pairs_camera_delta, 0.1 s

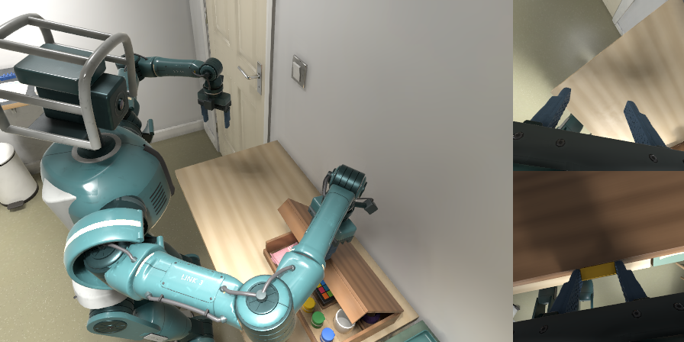R 154 181 807, -14 75 64, 42 63 -65, 50. L -150 -185 1241, 0 72 70, 91 30 -30, 80. Base. Camera 944, 0 -72 -70

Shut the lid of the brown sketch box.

R: position x=-25 y=+32 z=+14 rotation rx=+1.5 ry=+2.4 rz=-2.5 grip=-10 | L: position x=+0 y=+0 z=+0 | base forward=+0 left=+0 turn_left=+0.0
